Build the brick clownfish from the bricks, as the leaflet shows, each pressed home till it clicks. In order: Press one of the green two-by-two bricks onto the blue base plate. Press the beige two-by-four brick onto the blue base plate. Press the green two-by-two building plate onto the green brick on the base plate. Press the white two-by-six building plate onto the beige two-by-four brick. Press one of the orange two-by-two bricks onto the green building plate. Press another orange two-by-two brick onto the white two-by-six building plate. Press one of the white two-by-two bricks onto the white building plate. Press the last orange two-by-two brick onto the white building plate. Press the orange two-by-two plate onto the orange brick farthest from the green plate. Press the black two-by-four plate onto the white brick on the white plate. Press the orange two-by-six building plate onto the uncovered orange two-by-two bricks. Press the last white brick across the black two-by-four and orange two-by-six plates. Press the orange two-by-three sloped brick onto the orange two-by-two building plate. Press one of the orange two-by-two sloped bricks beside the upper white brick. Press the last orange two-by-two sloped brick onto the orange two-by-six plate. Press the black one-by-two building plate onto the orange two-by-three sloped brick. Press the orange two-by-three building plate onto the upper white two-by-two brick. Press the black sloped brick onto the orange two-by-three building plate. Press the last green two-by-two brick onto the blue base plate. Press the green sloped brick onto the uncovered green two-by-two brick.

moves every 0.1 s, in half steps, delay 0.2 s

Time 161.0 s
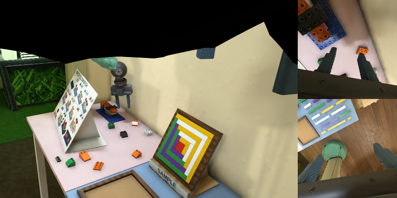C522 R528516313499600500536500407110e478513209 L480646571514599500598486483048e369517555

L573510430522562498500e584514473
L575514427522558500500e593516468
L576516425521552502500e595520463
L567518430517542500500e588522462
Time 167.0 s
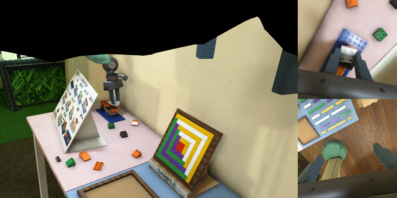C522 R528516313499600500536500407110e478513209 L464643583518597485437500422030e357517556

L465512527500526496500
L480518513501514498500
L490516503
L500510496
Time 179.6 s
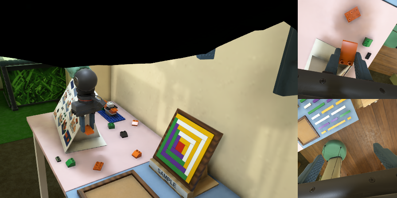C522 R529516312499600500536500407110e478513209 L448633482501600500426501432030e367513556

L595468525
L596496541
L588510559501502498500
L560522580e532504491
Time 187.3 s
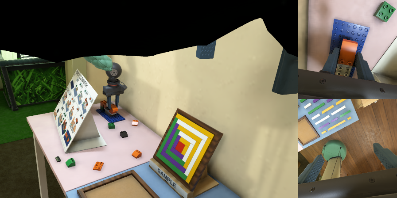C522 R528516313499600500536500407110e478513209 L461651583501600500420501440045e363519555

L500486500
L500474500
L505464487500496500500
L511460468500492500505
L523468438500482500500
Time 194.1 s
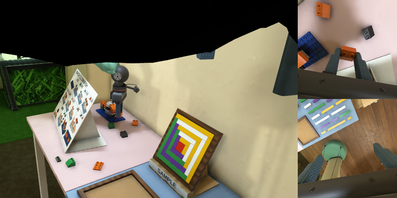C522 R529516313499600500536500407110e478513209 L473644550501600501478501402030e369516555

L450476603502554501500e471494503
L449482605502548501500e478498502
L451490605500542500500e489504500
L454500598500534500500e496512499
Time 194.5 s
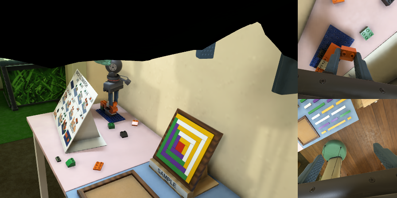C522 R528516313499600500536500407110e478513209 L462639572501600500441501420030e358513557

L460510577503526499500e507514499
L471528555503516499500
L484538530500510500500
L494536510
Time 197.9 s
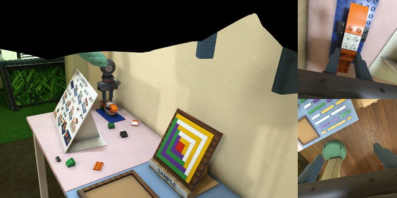C522 R528516313499600500536500407110e478513209 L451650596501600500420501440030e357519556

L496514499
L496514499
L496510499500502500500
hold
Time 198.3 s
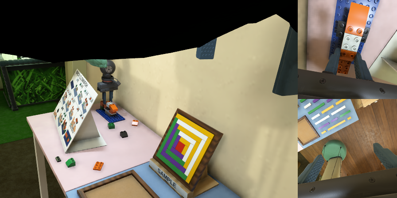C522 R528516312499600500536500407110e478513209 L451650596501600500420501440030e358520556

L496506499
L496500499
hold
hold
hold
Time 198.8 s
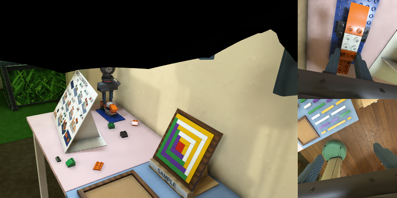C522 R529516313499600500536500407110e478513209 L451650596501600500420501440030e357520556

hold
L499496497500500500500
hold
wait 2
L498496499500500500515
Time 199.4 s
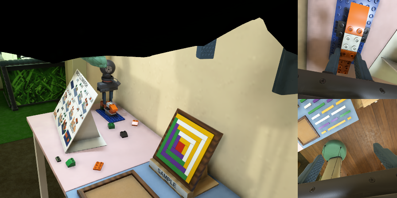C522 R528516313499600500536500407110e478513209 L451650596501600500420501440030e357520556

hold
hold
hold
hold
L499486497
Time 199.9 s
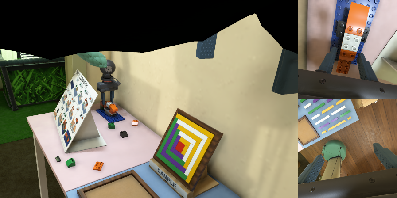C522 R528516313499600500536500407110e478513209 L451651596501600500420501440045e357520556

L501472498
L507456492503504499500
L520448482506508500505
L545456464511518500500
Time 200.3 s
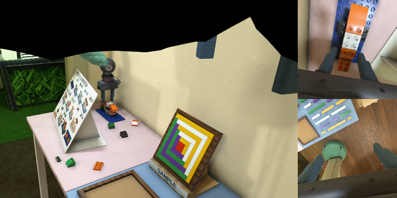C522 R528516313499600500536500407110e478513209 L451647596502600500420501441045e356519556

L568472448517528500500e552492495
L580494435523540501497e570500492
L590506433529548503500e590504486
L590516433530552506500
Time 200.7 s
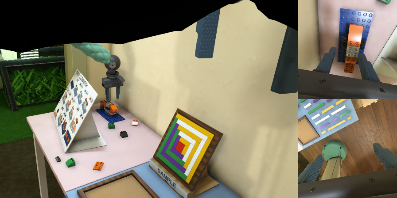C522 R528515313499600500536500407110e478513209 L462641589502600509412506454050e358515556

L590516437532552506500
L583524438533548509500
L579530437530542510500e614526464
L565540444522534509500e608530462
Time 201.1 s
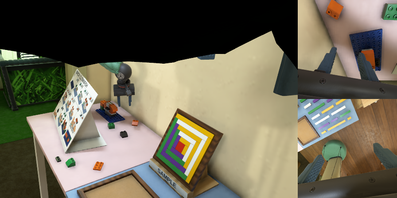C522 R529516313499600500537500407110e478512209 L478644577505596526401509485047e373516554

L552544456516524509500
L529542475509512504500
L513532488506506502500
L500516500
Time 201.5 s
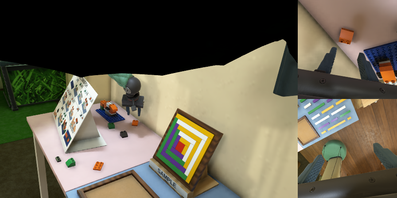C522 R529516312499600500537500407110e478513209 L493653566506591542401501512047e391520548

hold
hold
hold
L498498499
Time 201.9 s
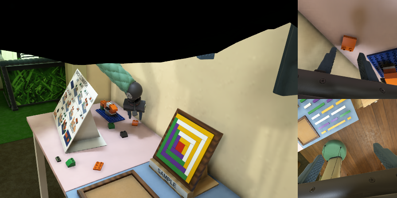C522 R528516312499600500536500407110e478513209 L495656565507590543401501514047e396523546

hold
L497500501
hold
hold
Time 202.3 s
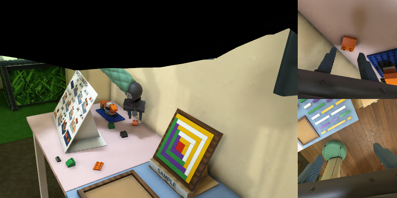C522 R529516312499600500536500407110e478513209 L495657565507590543401501514047e396523546

hold
L497508501
L499518502
L500526500
L499526502
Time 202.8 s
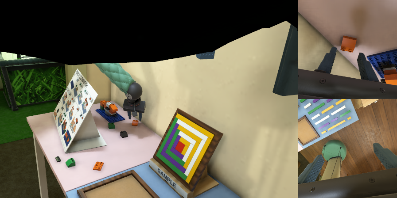C522 R528516312499600500536500407110e478513209 L494658565507590543401501514047e396524545

L496522500
L496514500
L498504499
hold
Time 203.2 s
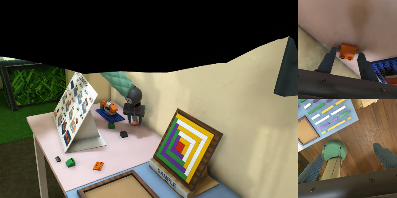C522 R529516312499600500536500407110e478513209 L495663566506590543401500514047e398528544

hold
L497498501500502500460
L497498501500502500460
L497498501500500500460
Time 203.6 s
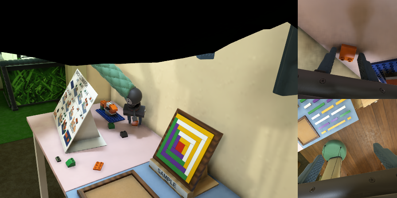C522 R529516312499600500536500407110e478513209 L495664565507590543401501514047e398528543

L498496499500500500490
L498496499500500500490
L498498499500500500490
L497498501
hold
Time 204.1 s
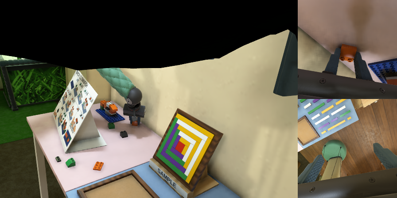C522 R529516312499600500536500407110e478513209 L495664566507590543401500514030e398528544

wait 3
L498484499
L495466502
L479444515e481470514
L458430530e462458524
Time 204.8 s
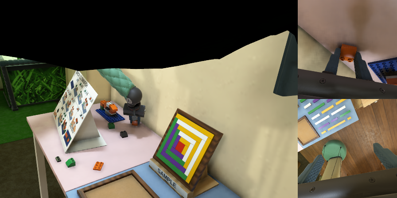C522 R529516312499600500536500407110e478513209 L495662566507590543401500514030e397528544

L440428547e443458529
L431434554e439464527
L426444561498496499500
L424446564498490499500
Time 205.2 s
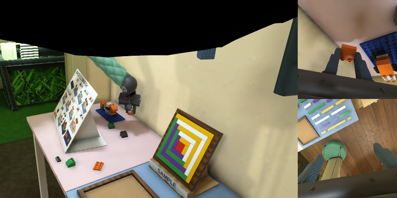C522 R528516312499600500536500407110e478512209 L486649572507590543401501514030e387519549

L421454563496476499500
L417458562496460500500
L412462564497448501500e467490508
L414468563497444501500e474488505
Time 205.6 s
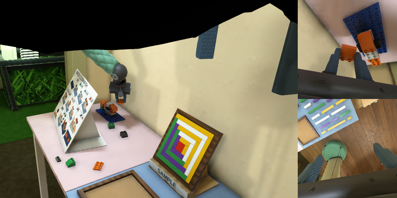C522 R528516313499600500536500407110e478512209 L470639585503591542400502503030e371512555

L414478565499442502500
L418492564501446503500
L433516555503454503500
L445534545506462502500
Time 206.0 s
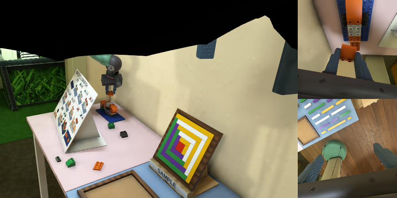C522 R528516313499600500536500407110e478513209 L453634598486592538407501464030e361510557

L468546526504474501500
L484548513504484501500e548530489
L497536503
L498520499
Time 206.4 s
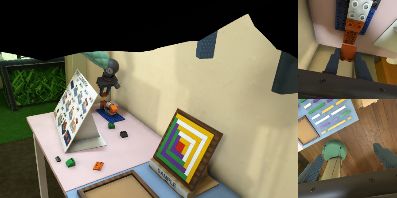C522 R528516313499600500536500407110e478513209 L444642607476591535418501443030e361514556

L499506497
hold
hold
hold
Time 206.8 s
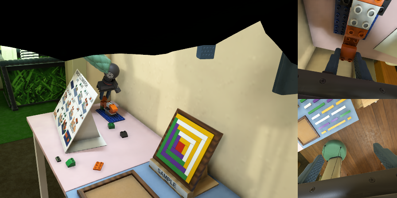C522 R529516313499600500537500407110e478512209 L444647607475590536419501441030e365517555

hold
hold
L499496497
L499494497
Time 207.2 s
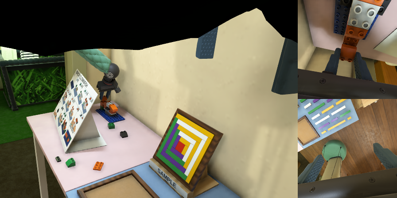C522 R528516313499600500536500407110e478512209 L444647607475590536419501441030e365517555

L499494497
hold
hold
hold
L500500496500498500500
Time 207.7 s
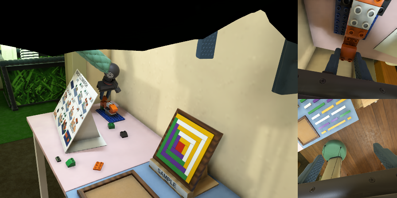C522 R528516313499600500536500407110e478512209 L444647607475590536419501441030e365517555

L499504493
L496506494
L495506496
hold
hold
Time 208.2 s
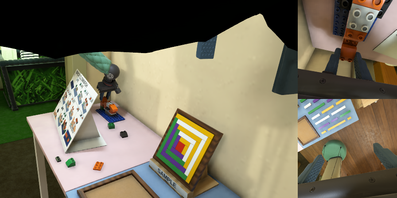C522 R529516313499600500536500407110e478512209 L444648606475590535419501441030e366517555

hold
L499500497
L499502497
L499506497
L498510499
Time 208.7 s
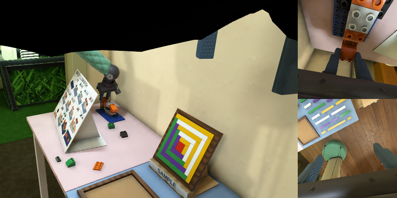C522 R528516313499600500536500407110e478512209 L443649606475590536420501441030e366518555

L498512499
L498510499
hold
hold
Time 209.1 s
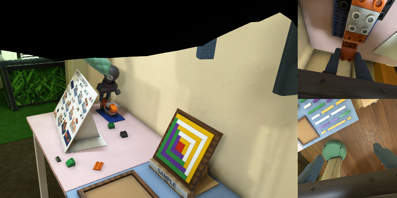C522 R528516312499600500536500407110e478513209 L443650606475590536420501441030e367518555

L498506499
L498500499
hold
hold
hold
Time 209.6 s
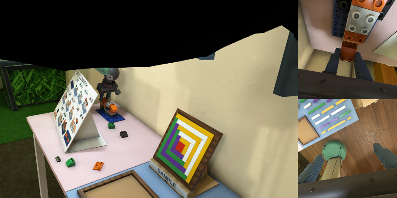C522 R529516312499600500536500407110e478513209 L443650606475590536420501441030e366518555

hold
L498496499
hold
hold
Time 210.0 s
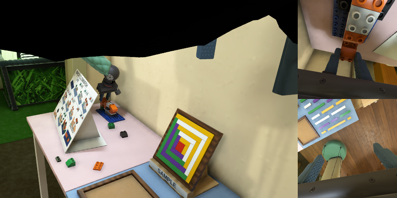C522 R528516313499600500536500407110e478513209 L443650606475590536420501441030e366518555

L499496497
L499496497500500500515
L499496497500500500514
hold
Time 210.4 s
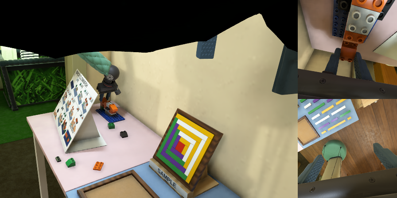C522 R528516313499600500536500407110e478513209 L443650606475590536419501441030e366518555

hold
hold
L497484497
L499470493498500499503
L505456476496506500500
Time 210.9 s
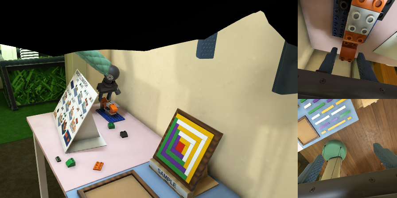C522 R528516313499600500536500407110e478512209 L444650606475590535419501441044e366518555

L513450451493516501500
L520442424490524503500
L520436407488528504500e485470505
L522434397486530503500e490470504
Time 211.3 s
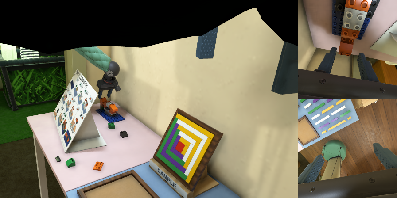C522 R528516313499600500536500407110e478512209 L445643602476591534417499445047e362514556

L524436398486530503500e497474503
L523438395486530503500e499478502
L520436396486530503500
L517436395488530504500
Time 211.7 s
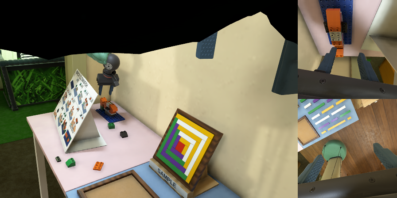C522 R528516313499600500536500407110e478513209 L450630582481593530407493464047e356508557

L515438392488532502500
L517438393488530502500e511484500
L520436392488530502500e520482499
L521436394488530502500e524484499
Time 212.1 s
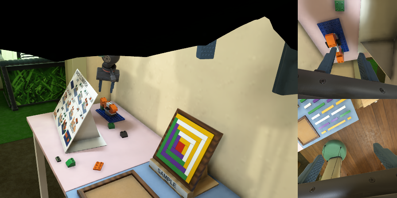C522 R528516313499600500536500407110e478513209 L454618561486595526402490485047e352504558

L519436393489532500500e524482499
L514436391489532500500
L502438389489530500500
L485450388489530500500
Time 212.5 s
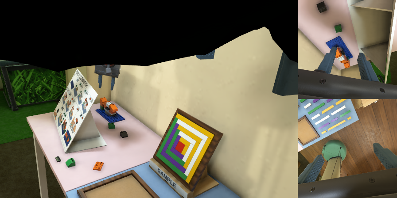C522 R529516313499600500536500407110e478513209 L458605539491597522401489508047e353499558

L467462390492530499500
L450482394492528499500e499500502
L438502397492528499500e495502502
L433534409492530499500e498514499
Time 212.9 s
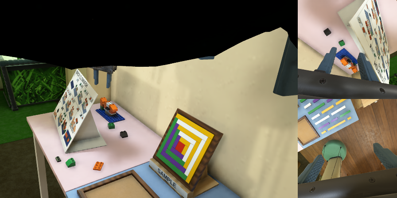C522 R529516312499600500536500407110e478513209 L457595517496598517405490530047e352498558

L434560422492530499500e503524499
L441582437494528500500
L447592449494526498500
L449596456494526498500
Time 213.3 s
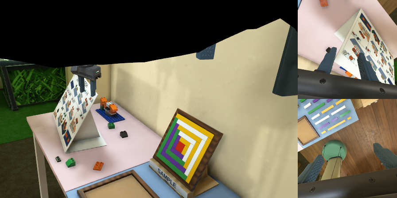C522 R528516312499600500536500407110e478513209 L444600498499599513413493550047e349500558

L450598458494524498500
L451598461495522496500e521540496
L450602463495522496500e528540494
L452604464497522497500e535544493
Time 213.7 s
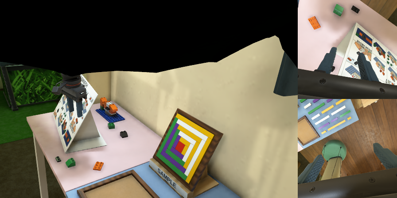C522 R529516313499600500536500407110e478513210 L435618489502600510423496563047e350508558

L454608464497522497500
L460596467496520499500e522564487
L464586471496516499500e511562489
L472562478497512497500e508546490
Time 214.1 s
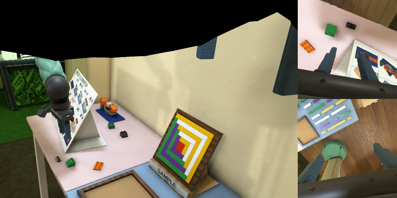C522 R529516312499600500536500407110e478513209 L425642480506600506435499576047e356517556

L479542487499508497500e512530492
L490520494
hold
hold
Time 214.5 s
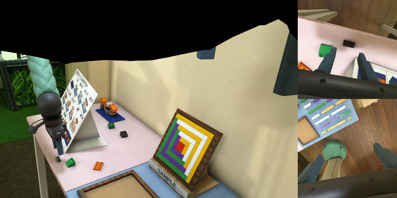C522 R529516313499600500536500407110e478513209 L419656476507600504443501582047e357527555

hold
hold
L497498501
L497498503
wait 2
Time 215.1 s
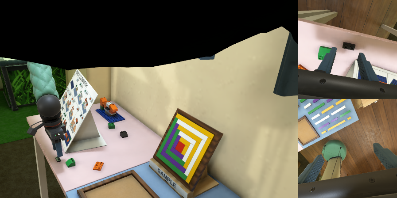C522 R529516312499600500536500407110e478513209 L419657475507600504443501582047e357527554

hold
L496510499
L494524498
L493532497
L492534499
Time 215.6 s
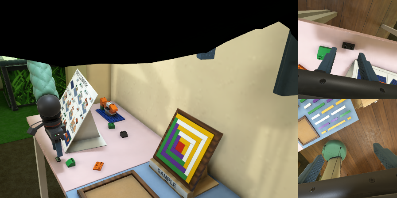C522 R529516312499600500536500407110e478513209 L419658475507600504443501582047e357528554

L494528500
L497518501
hold
hold
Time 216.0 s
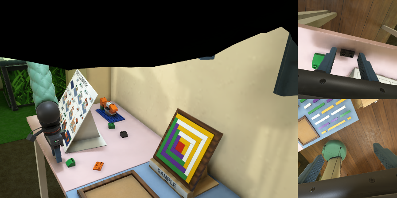C522 R529516312499600500536500407110e478513210 L418665475507600504443501582047e359531553

hold
L498498499500500500460
L497500501500500500460
L497500501500500500460
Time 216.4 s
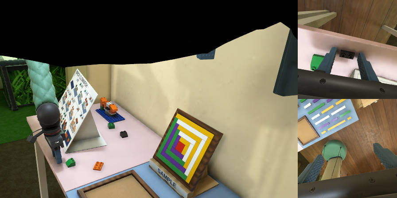C522 R529516312499600500536500407110e478513209 L418666475507600504443501582047e359532553

hold
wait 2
L500484500500498500500
L504468500498496499500
L523444501494488500500
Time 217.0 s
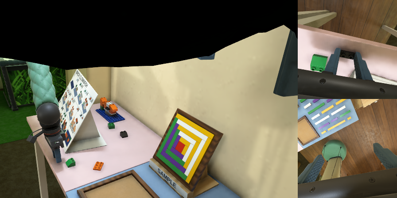C522 R529516312499600500536500407110e478513209 L418666475507600504443501582031e359532553

L543428505491478501500
L558410511491472501500e503458508
L561406514491472501500e503452510
L559402515491472501500
